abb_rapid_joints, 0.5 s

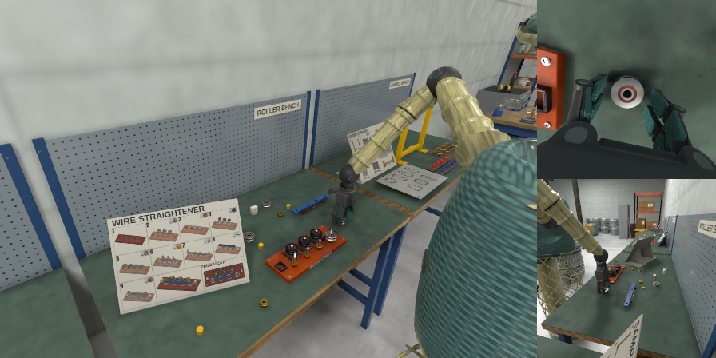R joints 146 62 -11 119 -90 -38 56, 492 -546 26, -1 0 -100, -35 -94 1, 70. Torso joints 774. Base. Camera 290 603 808, 41 -79 -46, -88 -47 2
MoveAbsJ [146.0,62.1,-11.0,119.5,-90.4,-38.2,56.2], vmax, fine, tool0;
g_MoveTo 69.5;
Set_torso [774.0];
Set_base [0.0,0.0,0.0];

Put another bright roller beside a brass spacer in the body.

MoveAbsJ [144.7,62.3,-10.4,119.1,-91.1,-37.7,56.7], vmax, fine, tool0;
